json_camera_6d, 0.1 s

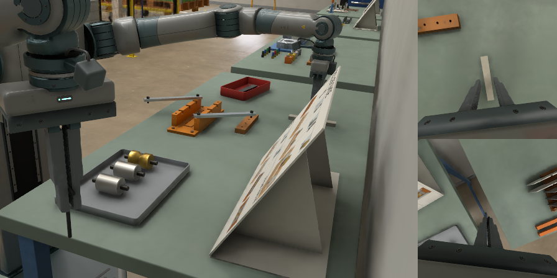R -192 83 575, -5 92 40, -83 18 -53, 4. L 336 -93 1344, -5 92 39, 35 -35 87, 38. Base. Camera 467, 5 -92 -39
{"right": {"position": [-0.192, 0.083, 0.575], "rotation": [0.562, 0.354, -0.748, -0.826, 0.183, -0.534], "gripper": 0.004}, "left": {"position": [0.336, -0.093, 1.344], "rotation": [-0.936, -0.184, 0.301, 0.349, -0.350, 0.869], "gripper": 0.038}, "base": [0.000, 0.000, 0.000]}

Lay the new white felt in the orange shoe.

{"right": {"position": [-0.192, 0.083, 0.575], "rotation": [0.562, 0.354, -0.748, -0.826, 0.183, -0.534], "gripper": 0.000}, "left": {"position": [0.334, -0.078, 1.352], "rotation": [-0.936, -0.179, 0.304, 0.349, -0.354, 0.868], "gripper": 0.038}, "base": [0.000, 0.000, 0.000]}
